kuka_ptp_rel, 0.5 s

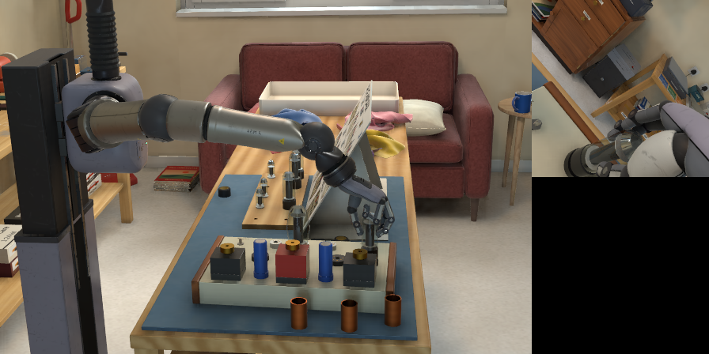R joints 113 46 47 51 -59 -44 -4, 657 -375 123, 1 -1 -100, 100 0 1, 22, tips 11 24 104, 20 58 105, 5 58 104, -8 36 47. Torso joints 731. Base. Camera 669 -1846 718, -13 94 -31, 99 13 -3

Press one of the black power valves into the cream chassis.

PTP_REL {A1 -0.20, A2 -0.18, A3 -0.03, A4 -0.23, A5 0.19, A6 0.08, A7 -0.10}
GRIP(6.5)
SET_thumb({thumb_x 1.0, thumb_y -2.4, thumb_z 1.8})
SET_index({index_x 0.2, index_y 0.9, index_z 0.0})
SET_middle({middle_x 0.3, middle_y 1.0, middle_z 0.0})
